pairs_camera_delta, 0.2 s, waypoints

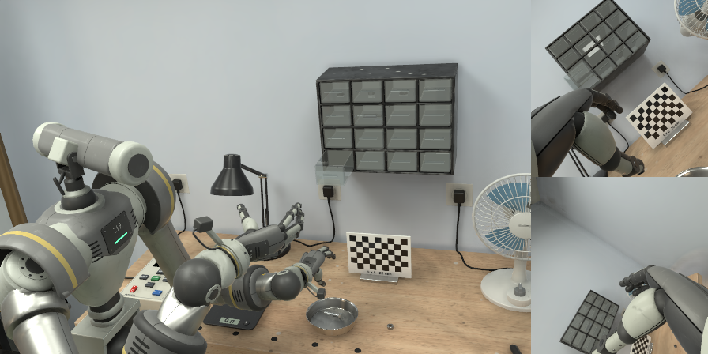R 7 56 997, 7 -54 84, 100 1 -8, 81, tips 13 -10 103, 18 89 104, 3 89 105, -11 90 102, -24 88 86. L 170 256 1580, 44 42 79, -30 90 -30, 66, tips 13 0 104, 20 -79 105, 6 -78 105, -9 -34 56, -18 -33 50. Camera 1055, -11 -92 -39

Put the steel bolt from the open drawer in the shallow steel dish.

done
